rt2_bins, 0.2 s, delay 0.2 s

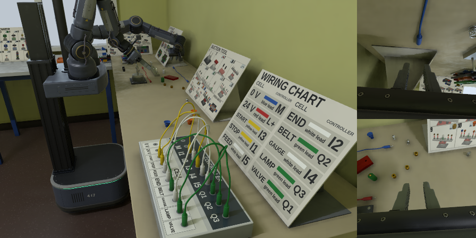R 409 -168 922, 72 -3 -69, -5 -100 0, 26. L 668 308 858, 0 77 -64, -100 0 0, 26. Base. Camera 218 -1594 1267, 22 88 -42, 97 -25 0

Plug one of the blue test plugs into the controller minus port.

0 128 128 128 128 128 128 196 128 129 121 128 128 128 187 128 128 128
